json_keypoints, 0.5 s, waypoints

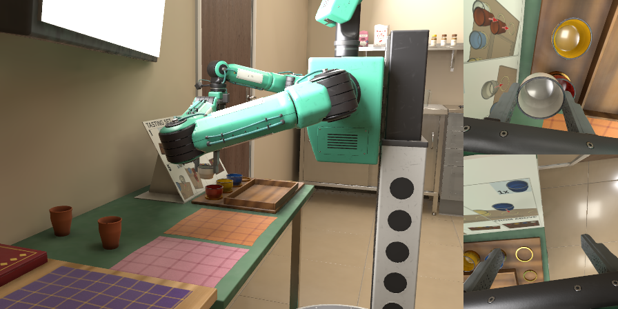R 563 -320 233, 0 0 -100, 0 -100 0, 110. L 496 19 107, 0 0 -100, -99 10 0, 58. Base. Camera -3 1444 423, 27 -95 -17, -96 -28 1
{"right": {"points": [563.6, -319.5, 352.8, 563.3, -254.6, 232.7, 563.3, -384.6, 232.8]}, "left": {"points": [496.2, 20.0, 226.9, 456.6, 23.4, 107.1, 534.6, 15.5, 106.8]}, "base": [0.0, 0.0, 0.000]}

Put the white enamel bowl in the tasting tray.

{"right": {"points": [563.3, -319.7, 352.7, 563.2, -254.9, 232.6, 563.2, -384.9, 232.8]}, "left": {"points": [449.2, -172.6, 226.3, 413.9, -170.0, 106.4, 483.5, -177.1, 106.2]}}
